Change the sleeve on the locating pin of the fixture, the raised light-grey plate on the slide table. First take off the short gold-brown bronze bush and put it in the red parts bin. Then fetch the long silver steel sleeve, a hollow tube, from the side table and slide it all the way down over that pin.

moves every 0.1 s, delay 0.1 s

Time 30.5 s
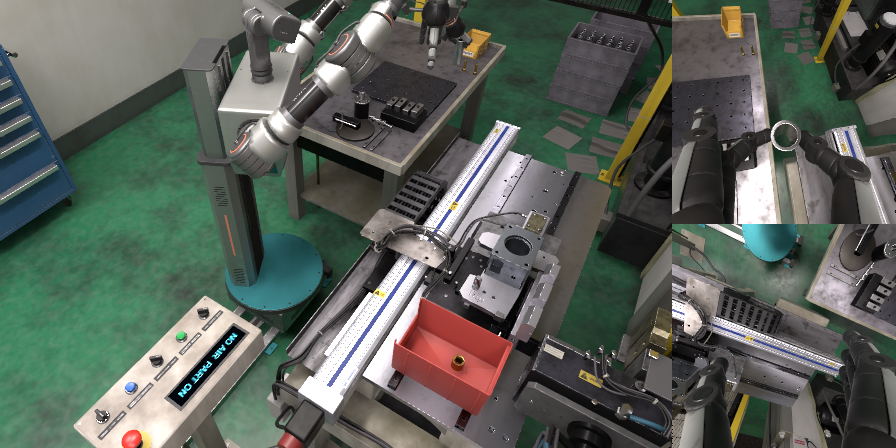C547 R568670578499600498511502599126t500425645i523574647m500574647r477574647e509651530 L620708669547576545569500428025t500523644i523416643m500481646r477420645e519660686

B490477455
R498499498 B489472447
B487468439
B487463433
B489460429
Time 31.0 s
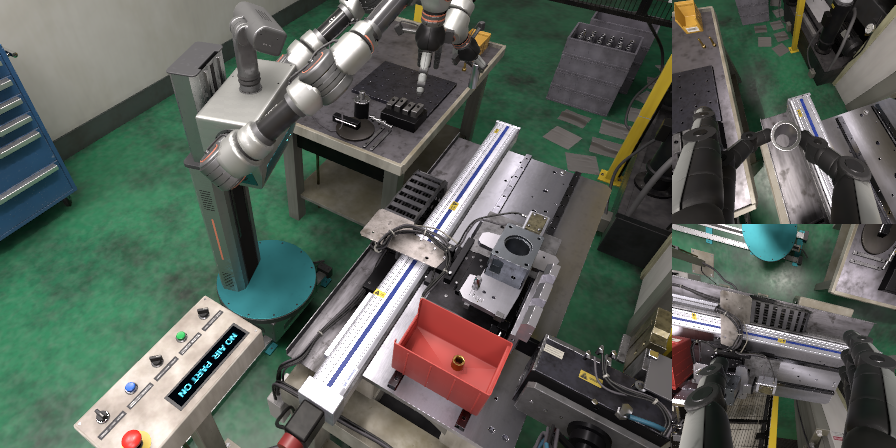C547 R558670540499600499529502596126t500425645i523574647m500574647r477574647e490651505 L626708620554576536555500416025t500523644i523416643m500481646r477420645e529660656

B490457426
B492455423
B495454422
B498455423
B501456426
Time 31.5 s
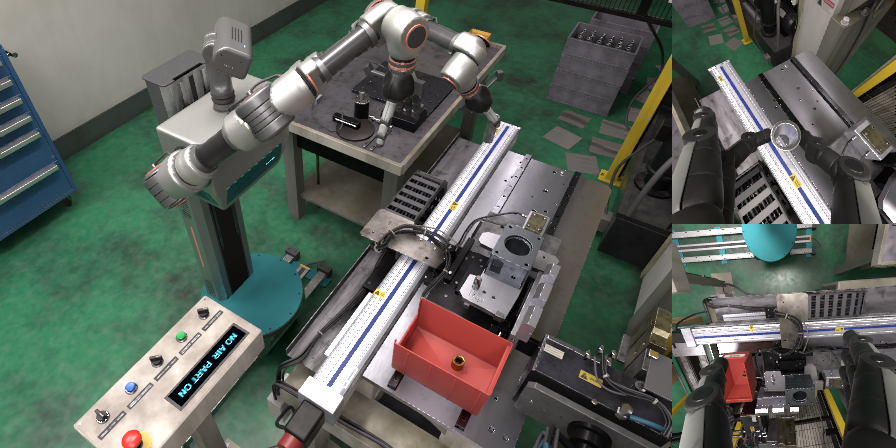C547 R531669481499600499556501583126t500425645i523574647m500574647r477574647e457651467 L619708538562576519528500404025t500523644i523416643m500481646r477420645e537660601

B504459429
B505462433
B506466439
B507471447
B507477455
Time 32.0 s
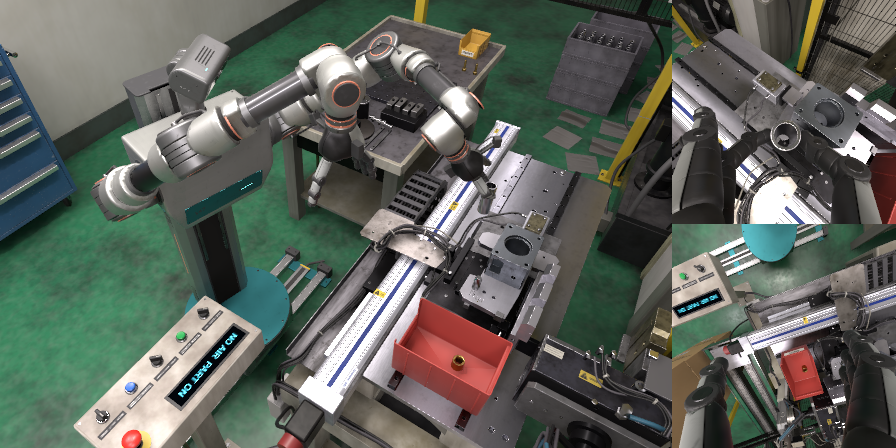C547 R497670432499600500576501565126t500425645i523574647m500574647r477574647e422651439 L597708464565576502502501400025t500523644i523416643m500481646r477420645e536660546

B507482464
B505487474
B503492484
hold
hold
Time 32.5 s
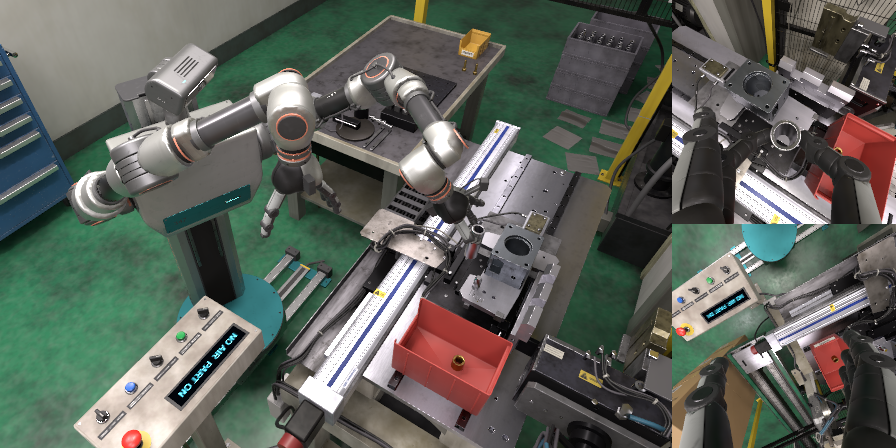C547 R479670412499600500583501555126t500425645i523574647m500574647r477574647e406651428 L583708431565576493489501401025t500523644i523416643m500481646r477420645e532660520

hold
Lm500523491r500501500
hold
hold
Lr500502500
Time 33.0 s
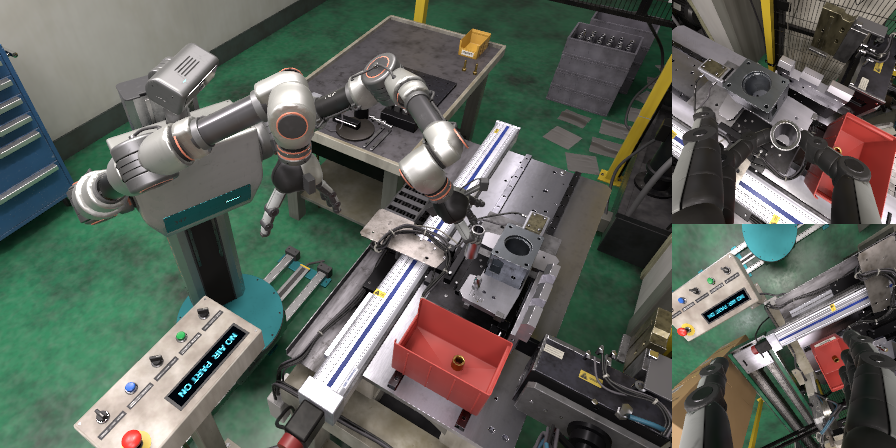C547 R479669413498600500583502555126t500425645i523574647m500574647r477574647e406651428 L583708431565576493489500401025t500523644i523416643m500480646r477421645e532660521

hold
hold
hold
L507507496
L515515493
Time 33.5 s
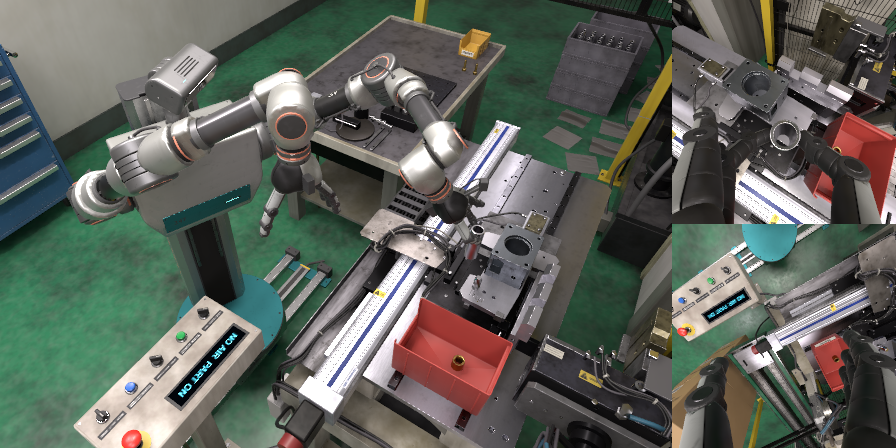C547 R479669413498600500583502555126t500425645i523574647m500574647r477574647e406651428 L583708431565576493489500401025t500523644i523416643m500480647r477423645e532660521

L519522491
L518525491
L511521495500500500500
L504514499
L500507500
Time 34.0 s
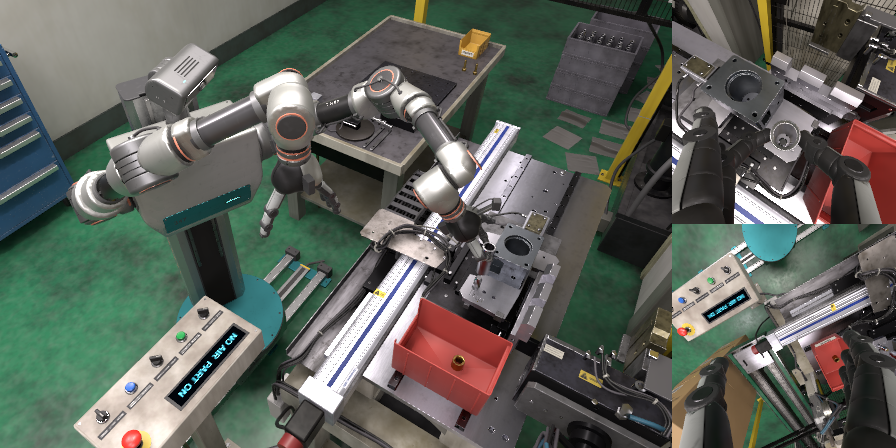C547 R480670412498600500583502555126t500425645i523574647m500574647r477574647e406651428 L592720427564576494489501401025t500523644i523416643m500480647r477423645e534666515

L499503500
hold
hold
hold
hold
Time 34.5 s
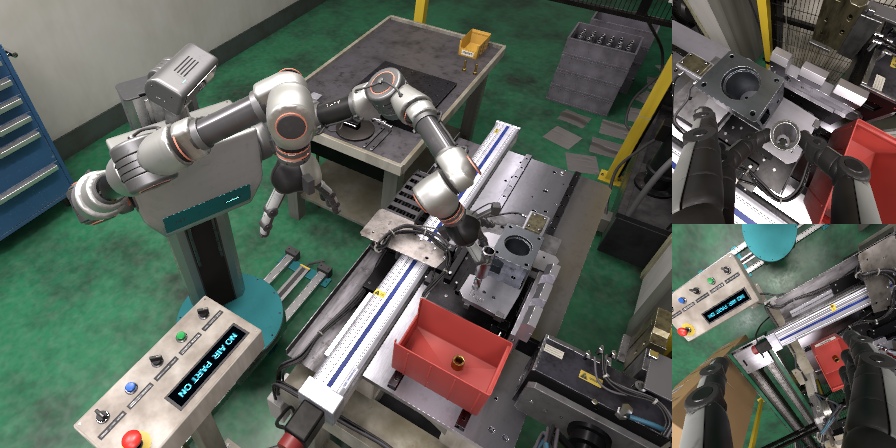C547 R479669413498600500583502555126t500425645i523574647m500574647r477574647e406651428 L592722427565576493489500401025t500523644i523416643m500480647r477423645e535666514

hold
L499503500
L499507500
L499509500
L499510500
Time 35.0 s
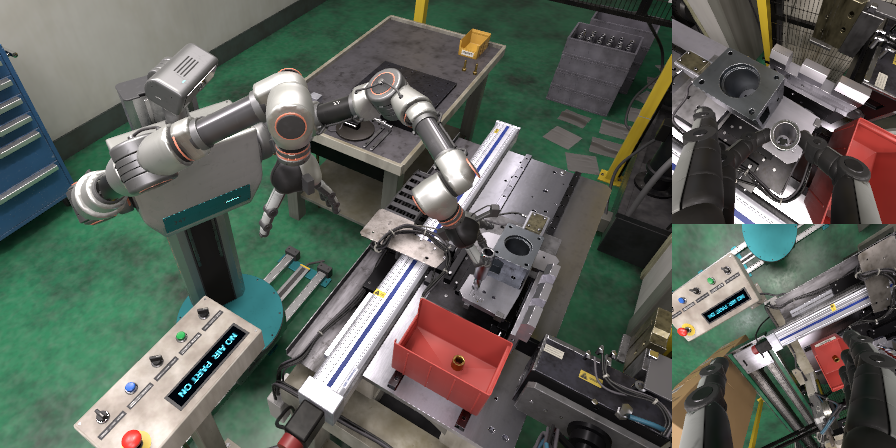C547 R479669413498600500583502555126t500425645i523574647m500574647r477574647e406651428 L591724427565576493489501401025t500523644i523416643m500480647r477423645e535667514

L499511500
L499511500e504507500
L500513500
L500516499
L500515499
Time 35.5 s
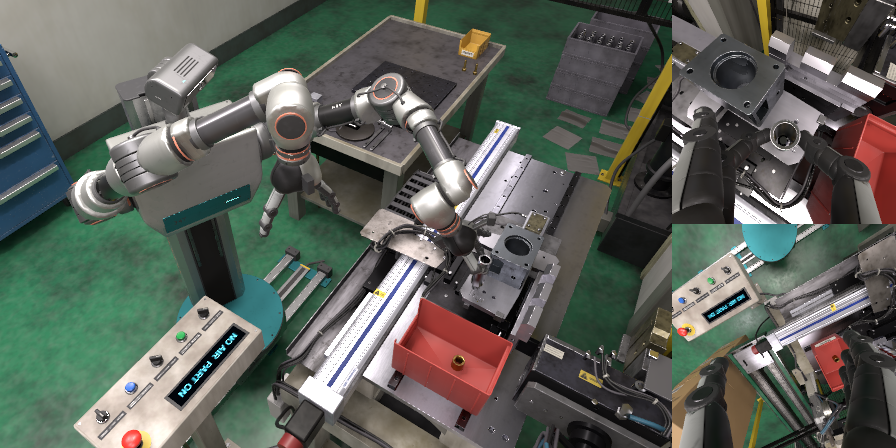C547 R479669413498600500583502555126t500425645i523574647m500574647r477574647e406651428 L591731427565576493489500401025t500523644i523416643m500480647r477423645e536669514

L500513500
L499510500
L499507500
L499504500
L500504500
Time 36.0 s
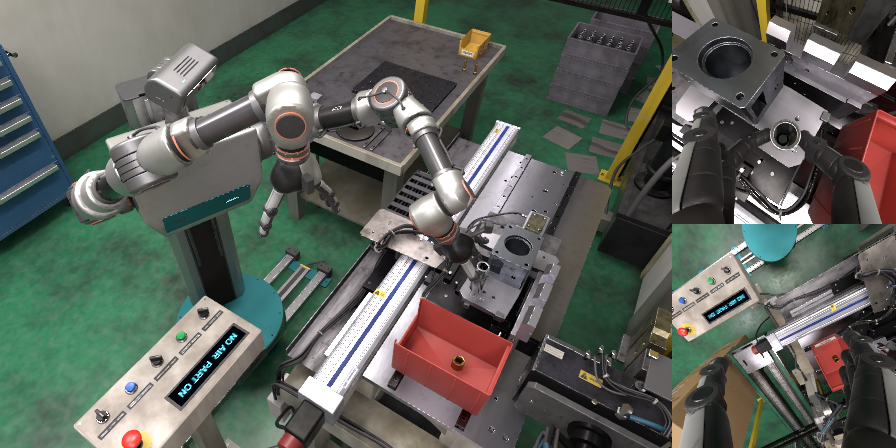C547 R479669413498600500583502555126t500425645i523574647m500574647r477574647e406651428 L591737427565576493489500401025t500523644i523416643m500480646r477423645e537671513

hold
hold
Lt500489496i500496498m500518493
L500503501t500496499i500499499m500507498
Lt500501500i500501500m500499500
Lt500501500i500501501m500499500
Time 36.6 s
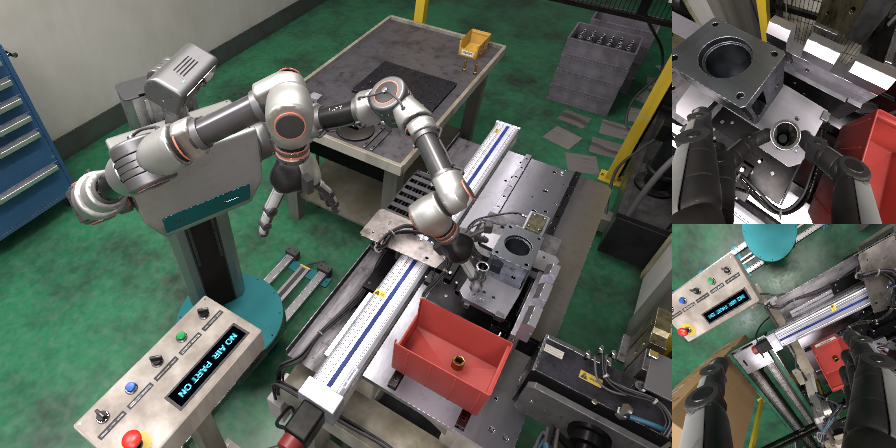C547 R479669413498600500583502555126t500425645i523574647m500574647r477574647e406651428 L591737427565576493489500401027t500524645i523415642m500479647r477423645e537671513

L500503500t500502500i500503502m500498500
L499500500t500502500m500498500
L494494501t500506500i500494496m500493500r500492496
L489487502t500512500i500487491m500488500r500487493
L487482502t500516500i500489492m500484500r500482490
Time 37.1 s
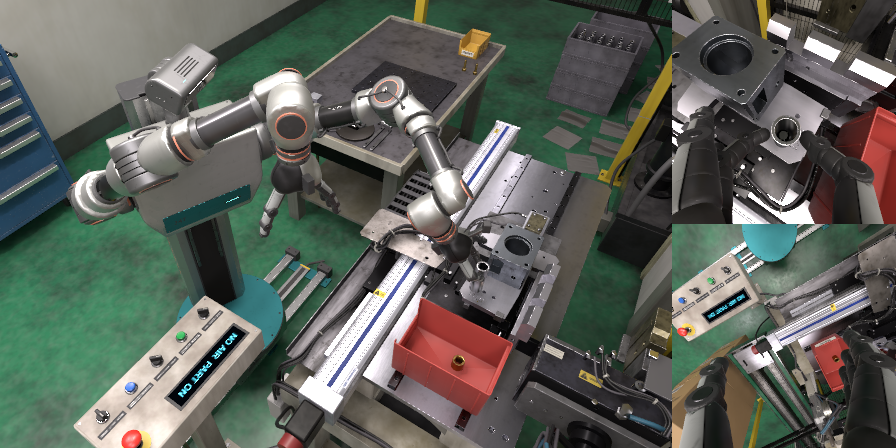C547 R479669413498600500583502555126t500425645i523574647m500574647r477574647e406651428 L589736427565576493489500401036t500528645i523414642m500475647r477419643e537671513

L485479502t500514500i500490493m500486500
L480470502i500491493r500491494
L475462502i500492494r500492494e492483508
L474459502r500493495e492485507
L476462502i500498498e495491506
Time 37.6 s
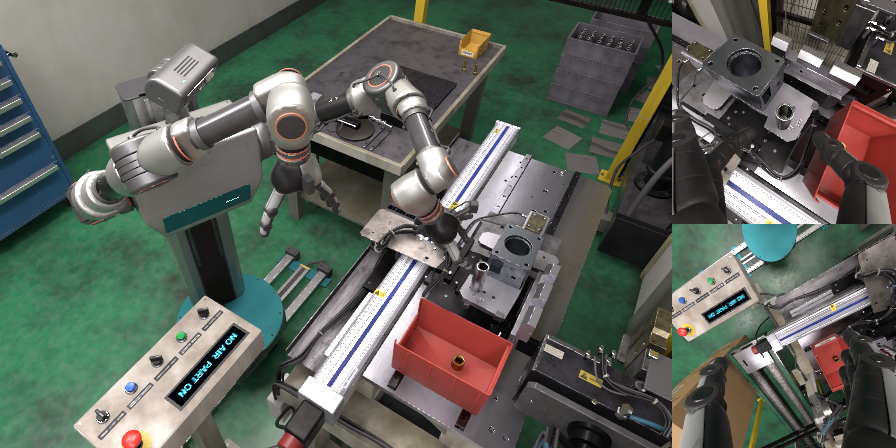C547 R479669413498600500583502555126t500425645i523574647m500574647r477574647e406651428 L578719428565576493489500401066t500543645i523399631m500459647r477401632e533663517

L483472502i500498498m500499500e497495504
L490482501r500499499e497495502
L495491500i500497497
hold
hold
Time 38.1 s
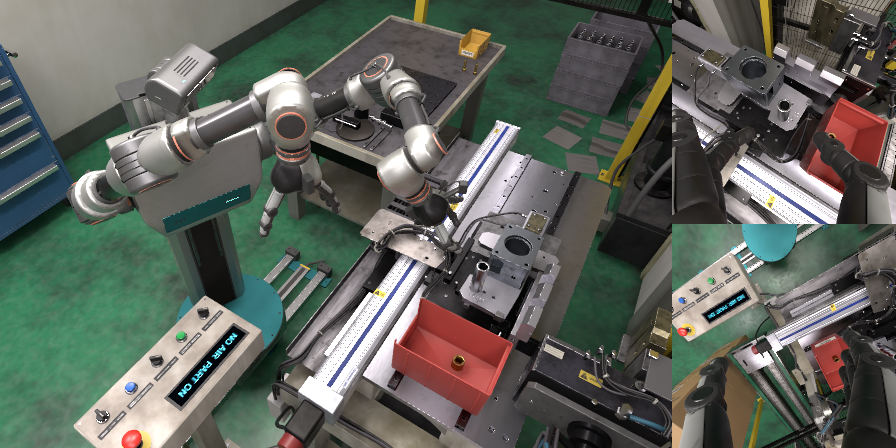C547 R479669413498600500583502555126t500425645i523574647m500574647r477574647e406651428 L571708429565576493489500401067t500543645i523399631m500458647r477399631e531659519

hold
hold
hold
hold
hold
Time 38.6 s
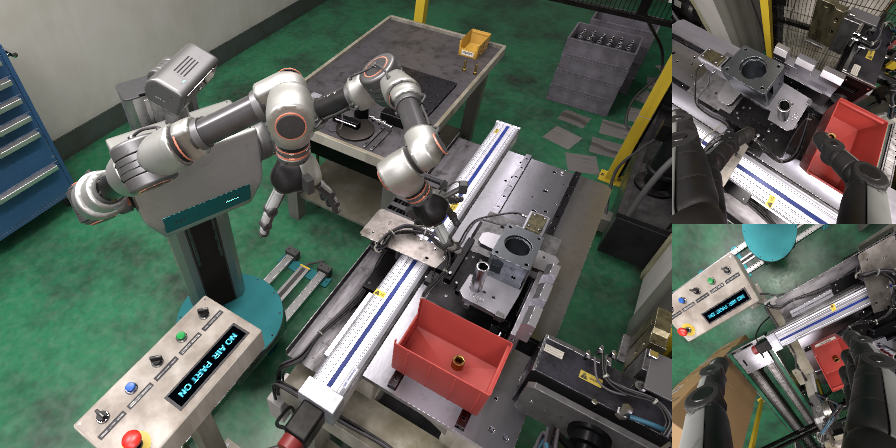C547 R479669413498600500583502555126t500425645i523574647m500574647r477574647e406651428 L571708429565576493489500401067t500543645i523400631m500458647r477399630e531659519

hold
hold
hold
hold
hold
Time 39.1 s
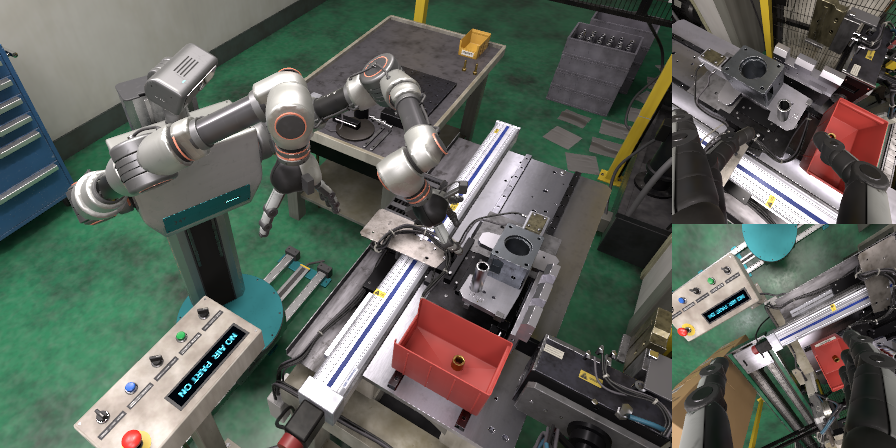C547 R479669413498600500583502555126t500425645i523574647m500574647r477574647e406651428 L571708429565576493489500401067t500543645i523400631m500458647r477399630e531659519

done
